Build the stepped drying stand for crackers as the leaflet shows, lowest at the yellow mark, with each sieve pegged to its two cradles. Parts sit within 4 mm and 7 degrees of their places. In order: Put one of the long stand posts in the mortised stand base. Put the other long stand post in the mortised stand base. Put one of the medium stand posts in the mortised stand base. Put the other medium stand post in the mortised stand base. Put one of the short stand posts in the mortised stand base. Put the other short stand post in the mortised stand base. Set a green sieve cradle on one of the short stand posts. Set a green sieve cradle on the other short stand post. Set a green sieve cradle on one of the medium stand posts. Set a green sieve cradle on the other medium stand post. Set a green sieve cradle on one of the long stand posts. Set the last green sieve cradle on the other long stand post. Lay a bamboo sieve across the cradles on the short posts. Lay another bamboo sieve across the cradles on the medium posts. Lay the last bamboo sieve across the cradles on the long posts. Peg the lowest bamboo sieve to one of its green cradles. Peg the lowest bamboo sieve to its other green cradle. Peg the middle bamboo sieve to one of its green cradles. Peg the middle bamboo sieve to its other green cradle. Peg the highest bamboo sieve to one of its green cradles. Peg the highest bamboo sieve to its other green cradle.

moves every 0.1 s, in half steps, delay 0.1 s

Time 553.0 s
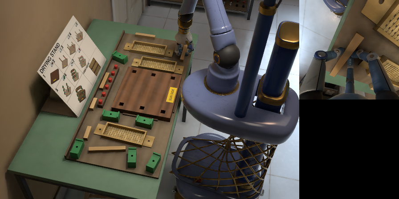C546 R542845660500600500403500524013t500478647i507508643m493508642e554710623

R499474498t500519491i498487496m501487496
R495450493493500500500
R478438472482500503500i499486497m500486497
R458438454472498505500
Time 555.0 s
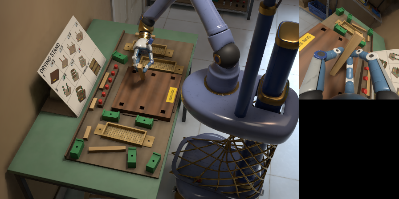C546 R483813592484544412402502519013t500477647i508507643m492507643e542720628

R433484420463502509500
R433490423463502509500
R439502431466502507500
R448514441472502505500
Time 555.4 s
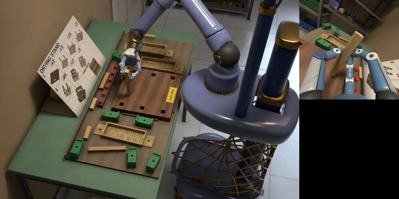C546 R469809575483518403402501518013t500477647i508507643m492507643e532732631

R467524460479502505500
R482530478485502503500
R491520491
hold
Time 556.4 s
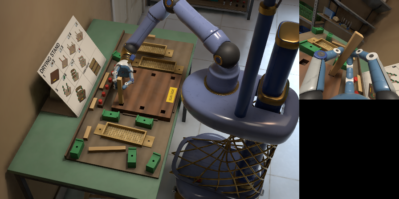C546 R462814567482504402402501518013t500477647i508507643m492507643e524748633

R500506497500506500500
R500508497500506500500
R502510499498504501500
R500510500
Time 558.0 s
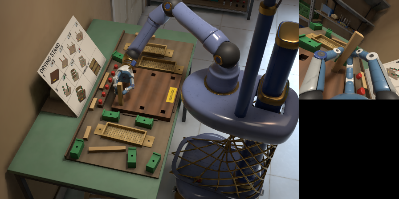C546 R462822567478503402402500522014t500477647i508508643m493507643e523754635

hold
Rt500511496i499496499m501496499
R500502500t500501500i499500500m500500501
Rt500499500i501500500m499500500
Rt500498500i502500500m498500500
Rt500498500i503500500m497500500
Rt500498499i503501500m496501500
Rt500492499i513506501m486506501
Rt500493499i513506502m486506502
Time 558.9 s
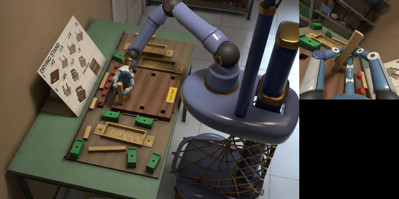C546 R462823567478503403402500522020t500473647i511508644m490508644e523754635

Rt500497500i512505502m488505502
R501496504503500500500t500502500m493503502
R506486523515500497500t500503500i504501501
R510472542526500491500
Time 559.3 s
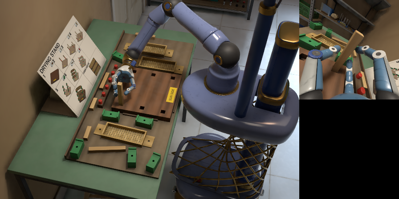C546 R462822567478504403402500522042t500468646i524514646m477514646e524754635

R513448552526502484500
R513426557523502477500m499500500
R514416558521504471500
R513414557521506471500
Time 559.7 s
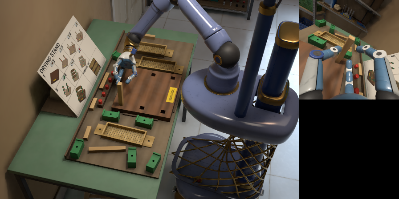C546 R465812578478524405403507524043t500470646i526515646m475515646e530734631

R513416557519508472500
R512414555519508472500
R512410548520508473500
R508412531520510473500
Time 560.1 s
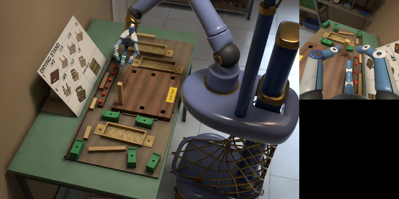C546 R468794591480543412409524533044t500470646i526515646m474515646e539716621

R498436484520512473500
R488470435520512473500
R484504411521514475500
R481528408521516478500
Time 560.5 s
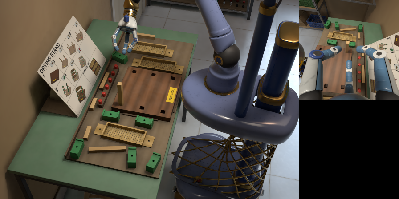C546 R468781589483560422418536545044t500470646i526514646m474515646e544705607

R481538408521516478500
R481540408522518479500
R483542407523520481500
R484542408523520481500
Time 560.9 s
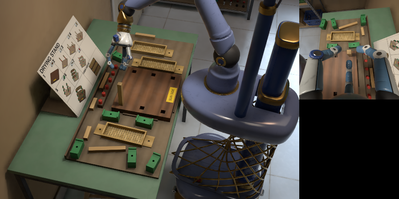C546 R463789569486575435432540561044t500470646i526514646m474515646e542701595

R481542408523520481500
R481542408523520481500
R483542407523522484500
R483542407524522485500
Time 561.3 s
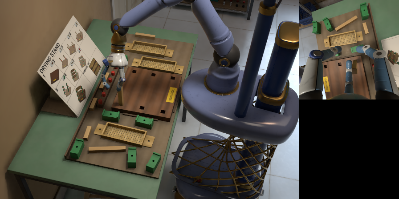C546 R459799549491587451448538577044t500470646i526514646m474515646e535702584

R483544407525522487500
R482546410525524487500
R482550412524524488500
R483554414525524490500
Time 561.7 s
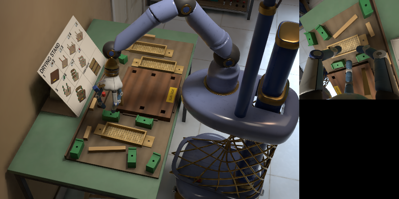C546 R455809529494595469466527590044t500470646i526514646m474515646e527708568

R484562418526526491500
R486568424524524493500
R490568441523522494500
R493564459519518496500
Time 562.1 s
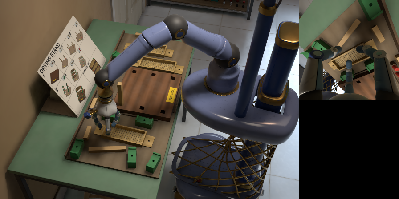C546 R452823511498599488485512598044t500470646i526514646m474515646e519721548

R495552479515514497500
R497540492509510499500
R499522498
R500506500501500502500
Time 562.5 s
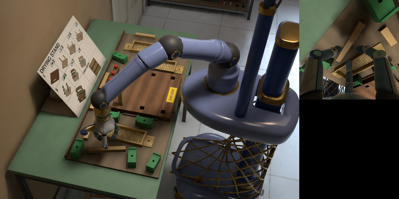C546 R451834506501600499497501600044t500470646i526514646m474515646e515733537

hold
hold
hold
hold
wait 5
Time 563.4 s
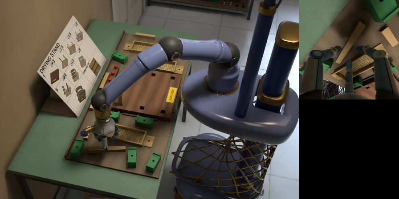C546 R451835506500600500497500600044t500470646i526514646m474515646e515733537

R500516503
R499534506502502499500
R498538504
R498532501t500502500i498499500m502499500
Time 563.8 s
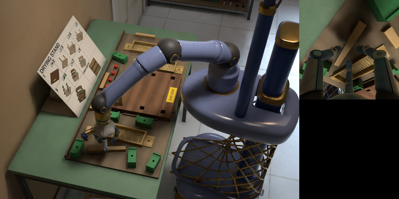C546 R450840506501600501497499600044t500470646i526514646m474515646e514735536

R500526500t500508500i493497500m507496500
R502518499t500511500i490495500m510494500
R502510499t500512500i490495500m510494500
Rt500512500i490494500m510494500
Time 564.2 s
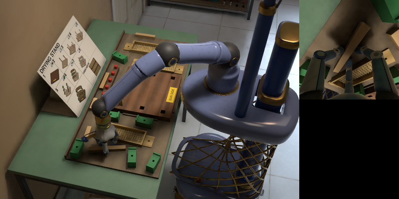C546 R450845506501600501497499600029t500478647i519511646m481511647e513739535

Rt500503498i498498498m503497498
Rt500509494i492493494m509492493
Rt500515490i486489489m515488488
Rt500517491m513488490
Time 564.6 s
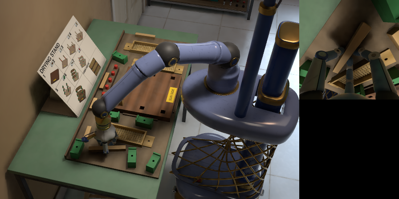C546 R450846506501600500497500600020t500479647i513510645m488510645e513739535

Rt500519491i491489493m509489494
Rt500518492i496488496m504488496
Rm503488497
Ri497487496m502487496
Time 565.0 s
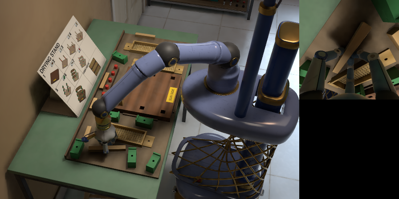C546 R450846506501600501498500600014t500479646i508509642m493509642e513739535

R500494500
R498472501498498501500i498487496m501487496
R500444503494494502500
R502418503485488503500t500519491i500486497m500486497
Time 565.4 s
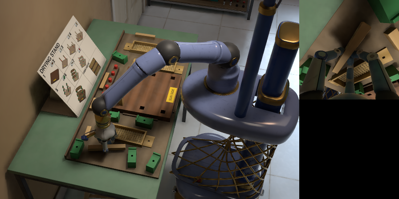C546 R450841506500600499496501600014t500478647i507508643m493509643e513737536

R502402503479480505500
R503396508476476507500t500518492i491491493m509491493
R504398512473474507500
R505400521471476508500
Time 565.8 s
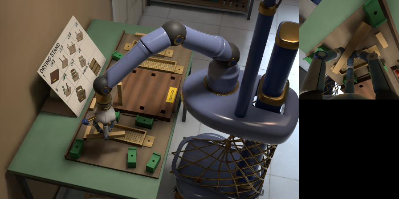C546 R451820507496598483481516597013t500478647i507509643m493509643e518723546

R507402534473476510500
R511412554474476511500
R515426570472476512500
R519448585473476514500
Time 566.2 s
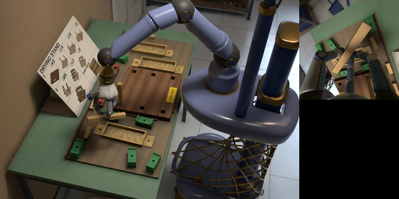C546 R452800516492592463462532587013t500479647i506509642m494509642e526709562

R518466595474478516500i493489494m507489494
R520484601474478516500
R521498605474478516500
R521508605473478517500
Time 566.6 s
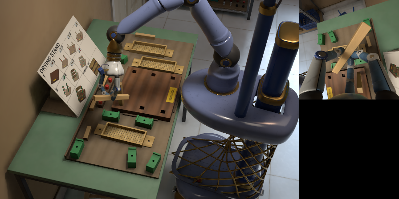C546 R457793536489582444443541572013t500479647i506509642m494509642e534703580

R521514603474480519500
R521516603475482520500
R520518604475482520500
R520518604475482523500
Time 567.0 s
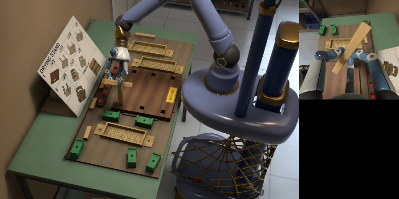C546 R462796558486568428428543554013t500479647i506509642m494509642e537704596

R520518604476484525500
R521516603476486525500
R520516601476486525500
R520520601476488525500i493488494m506488494
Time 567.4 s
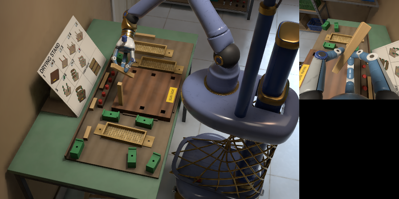C546 R466799581484550415415536538013t500479647i506509642m494509642e537713614

R522522600477490526500
R522524600477490526500i492490494m508490494
R521528598475492527500
R518538595475494527500
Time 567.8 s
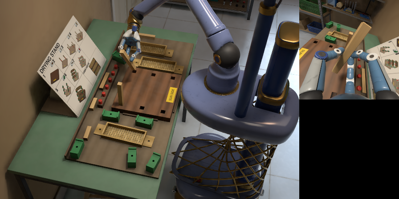C546 R471803603482531407406523525013t500478647i506509642m494509642e538728632

R519546589478494528500
R515552573480496527500
R511556554482498523500
R506552530486498515500
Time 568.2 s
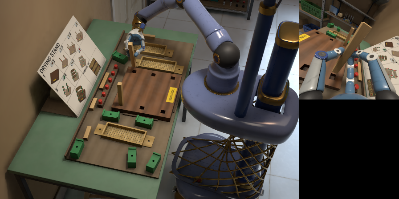C546 R475813620482511402402506519013t500479647i506509642m494509642e539751645

R501542512490500510500
R498522501495500506500
R499506498
hold
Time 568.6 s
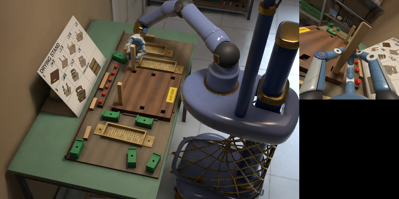C546 R476820623482504402402500518013t500479647i506509642m494509642e538765648

hold
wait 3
R502500499
R504504495496498501500
R504506492494496499500
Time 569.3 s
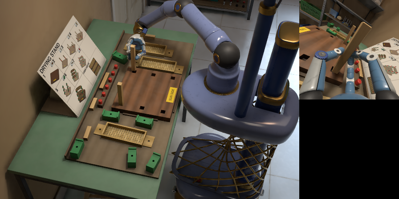C546 R476820623482504402402501518013t500479647i506509642m494509642e538765648

R501508494
R500510497
R500510500
R500510500
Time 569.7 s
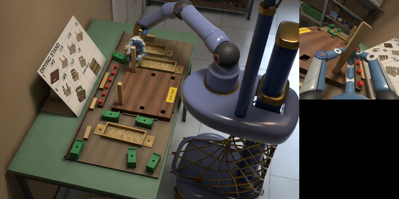C546 R477822622483501401401501517013t500479647i506509642m494509642e538768648

R500510500
R500510500
R500510500
R500510500
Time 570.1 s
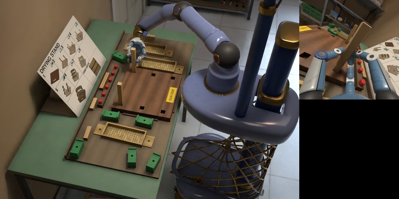C546 R476824622483501401401501517013t500479647i506509642m494509642e537770648

R500510500
R500510500
R500510500
R500508500
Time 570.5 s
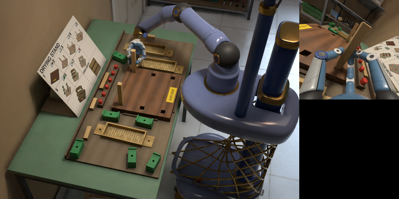C546 R476827622483501401401501517013t500479647i506509642m494509642e537772648

R500504500
R500504500
hold
R500504500500500500500
hold
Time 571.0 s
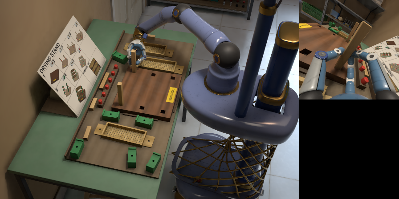C546 R477828622483501401401501517013t500478647i507509643m495509642e537773648

hold
R500502500t500512495i495493496m505494496
Rt500503499i499498499m501498499
R500500500t500499500i501500500m499500500
Rt500499500i501501500m499501500
Rt500498500i502501500m498501500
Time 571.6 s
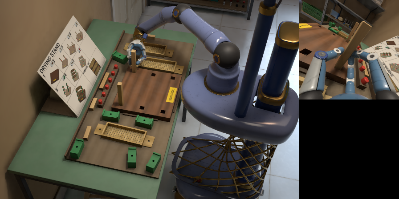C546 R477828622483501401401501517015t500477647i507510643m494510642e537773648

Rt500498499i502501500m498501500
Rt500494499i510504501m489504501
Rt500493500i514505503m485505503
Rt500496500i514504503m486504503
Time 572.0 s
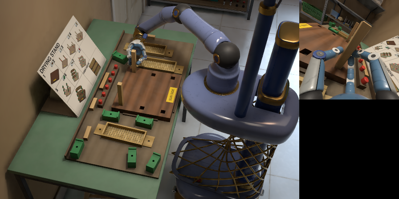C546 R477828622483501401401501517022t500474646i511511643m490511643e537773648

Rm490502502
R501498504502500499500i505501501m494501502
R503488522513500498500i503500501
R507478541525500494500m498500501
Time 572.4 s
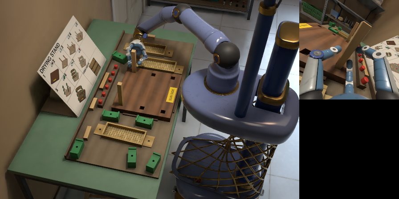C546 R477828622483502401401502517042t500470646i524515646m476515646e537773648

R508478549527502483500
R504484547524504471500
R502492545521506468500
R504498544520508469500
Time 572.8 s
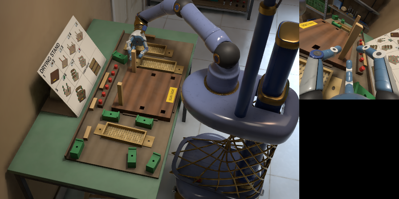C546 R478824632484522404402511519044t500470646i526515647m474515647e537764647

R505500545521510471500
R505500545521510471500
R504502544521512471500
R501502543521512471500
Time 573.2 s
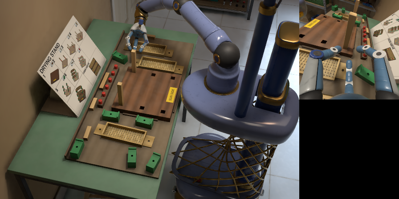C546 R479825643485540410409530529044t500470646i526515647m474515647e536760646

R504502544521514471500
R504504544522516472500
R504504544523516474500
R504504544521518475500
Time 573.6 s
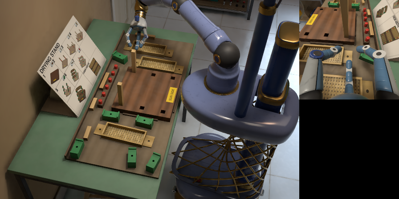C546 R480826653486557419421543544044t500470646i526515647m474515647e535757645

R504502544521518475500
R502502545521520475500
R501504543523520477500
R503504542523522477500
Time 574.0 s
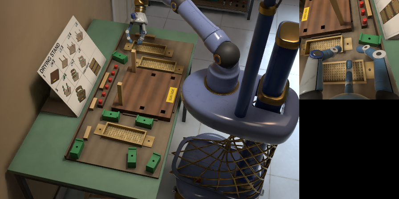C546 R481827663488571431438549561044t500470646i526515647m474515647e533756643

R504504544522524479500
R504504544523522481500
R504504544523522481500
R501504543523526481500
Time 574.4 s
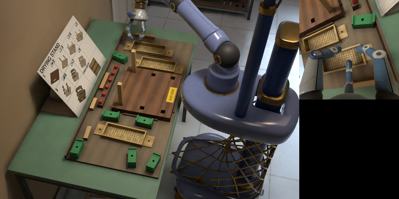C546 R482828673491583446458546578044t500470646i526515647m474515647e532754642

R502504545524526483500
R504504544524526485500
R503504542524526485500
R503504542524526485500
